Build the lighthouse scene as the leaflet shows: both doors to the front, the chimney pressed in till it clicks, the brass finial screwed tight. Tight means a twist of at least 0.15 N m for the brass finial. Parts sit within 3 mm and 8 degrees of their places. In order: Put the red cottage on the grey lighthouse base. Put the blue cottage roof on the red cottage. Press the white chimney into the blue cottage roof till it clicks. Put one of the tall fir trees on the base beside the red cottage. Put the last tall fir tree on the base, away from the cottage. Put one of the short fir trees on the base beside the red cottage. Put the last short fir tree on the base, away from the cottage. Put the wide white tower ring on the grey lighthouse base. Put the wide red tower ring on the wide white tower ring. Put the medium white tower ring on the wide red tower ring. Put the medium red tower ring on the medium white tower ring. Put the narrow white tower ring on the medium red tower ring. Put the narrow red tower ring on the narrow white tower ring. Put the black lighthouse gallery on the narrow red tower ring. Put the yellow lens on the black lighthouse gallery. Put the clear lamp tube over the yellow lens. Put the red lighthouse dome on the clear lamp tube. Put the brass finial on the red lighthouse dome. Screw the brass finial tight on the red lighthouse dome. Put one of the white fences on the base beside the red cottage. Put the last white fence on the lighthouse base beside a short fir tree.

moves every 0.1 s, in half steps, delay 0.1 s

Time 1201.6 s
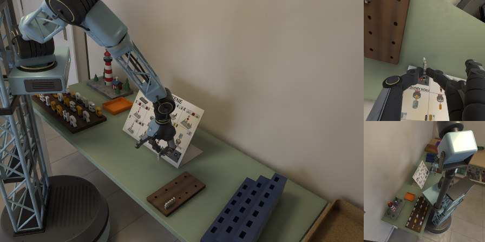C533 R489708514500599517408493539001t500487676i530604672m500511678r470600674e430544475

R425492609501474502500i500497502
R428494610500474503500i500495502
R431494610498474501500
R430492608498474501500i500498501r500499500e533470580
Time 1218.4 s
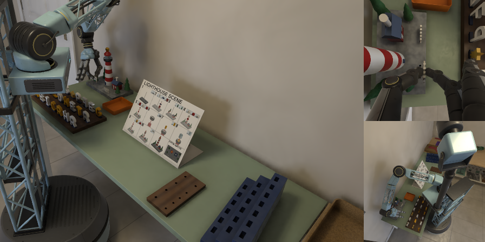C533 R372718705520593470430492429001t500486675i530603673m500511678r470602674e413578657

R502524506
hold
hold
hold
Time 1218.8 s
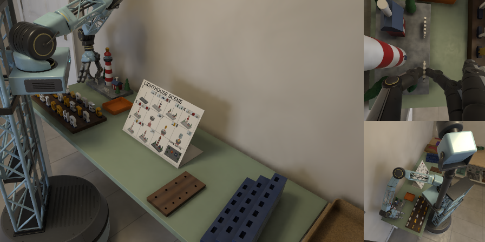C533 R372721706520594471430493429001t500486675i530603673m500511678r470602674e413581658

R499506498500500503500
R499514498
R500520500498500501500
R498520501498500501500
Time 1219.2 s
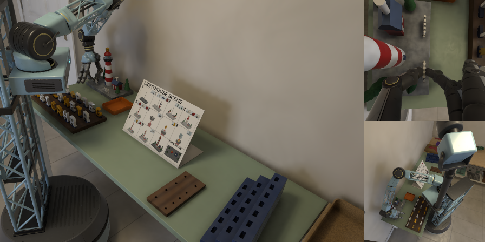C533 R372723706519594470430491429001t500486675i530603673m500511678r470602674e413583658

R500520500
R502518499
hold
hold
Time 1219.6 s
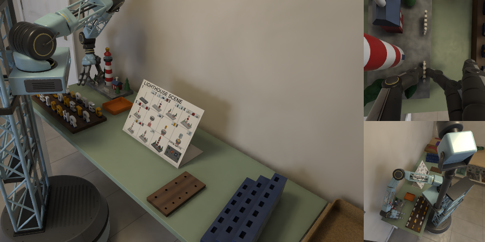C533 R372727706518594470430491429001t500486675i530603673m500511678r470602674e413585659

hold
hold
R500502500500502500500t500505498i500503498m500492497r500505497
Rt500502499i500501499m500497499r500502499
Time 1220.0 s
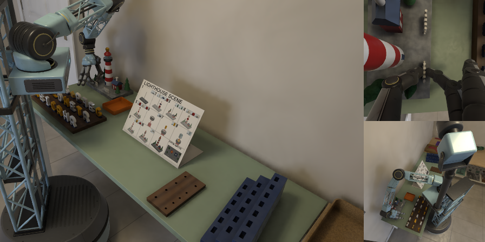C533 R372727706518594470430491429001t500486675i530603673m500511678r470602674e413585659

Rt500499500i500501500m500501500r500501500
R499500498500498500500
Rt500499500m500501500
Rt500499500i500501499r500498501
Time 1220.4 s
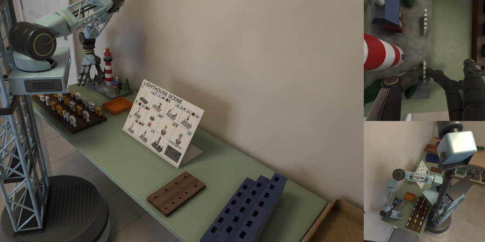C533 R372727706518594470430491429004t500485676i530603673m500513678r470602674e413585659

Rt500496500i500503498m500504500r500503499
Rt500496500i500504498
Rt500497500i500506496m500503500r500506496
Rt500499500i500511492r500509494
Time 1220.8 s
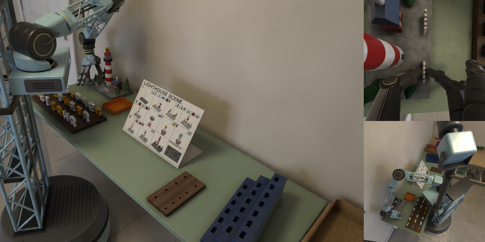C533 R372727706518594470430491429011t500482676i530607671m500516678r470605672e413585659

R500496500i500511492r500515489
R500482500i500513490r500512491
R500464497501500502500i500509492r500506495
R490440485505498503500i500506494r500505496e519450476
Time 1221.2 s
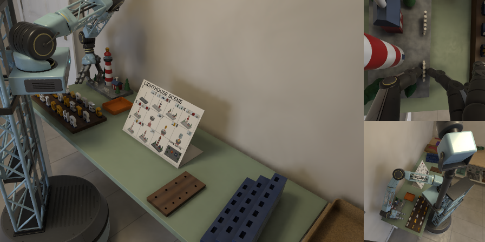C533 R372724705518594470430491429012t500481676i530620661m500516678r470614666e414583658

R476420473511498506500t500498500i500504496m500502500r500507495e525426462
R463408458515498511500t500495500m500505500e532410448
R455406449519498516500t500491500m500509500r500506495
R454414447522498516500t500489500m500511500r500506495
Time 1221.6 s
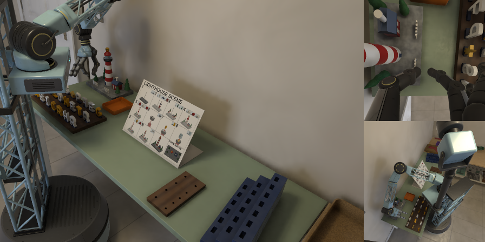C533 R365706698512597481432494427020t500477676i530624657m500520678r470620661e419564648

R458424452523500514500t500488500m500512500
R463434458523500514500t500488500m500512500
R470442462520502514500m500508500e519436439
R478454471513502509500e513456454
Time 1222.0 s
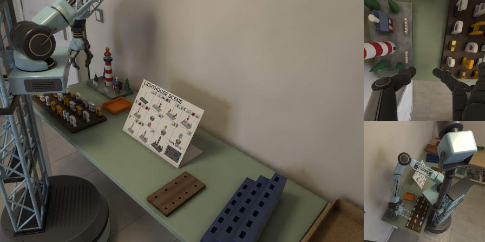C533 R357692689502600498432500426046t500465676i530624657m500534678r470624657e423547635

R486468481
R492484494
R499496498
hold
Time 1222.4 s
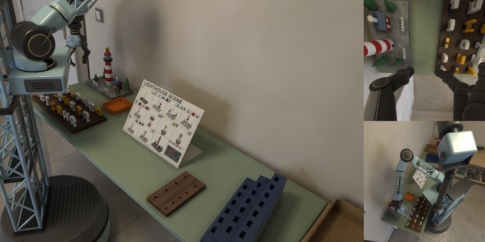C533 R355687687501600500432500427050t500462676i530624657m500535678r470624657e423543632

hold
hold
hold
hold
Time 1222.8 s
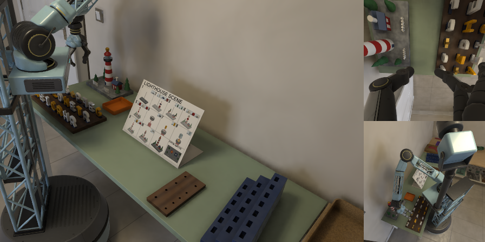C533 R355687687500600500432500427050t500462676i530624657m500535678r470624657e423543632

hold
hold
hold
hold
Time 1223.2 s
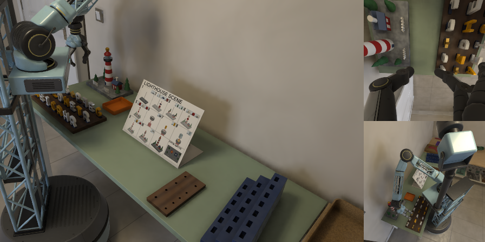C533 R355687687500600500432500427050t500462676i530624657m500535678r470624657e423543632

done
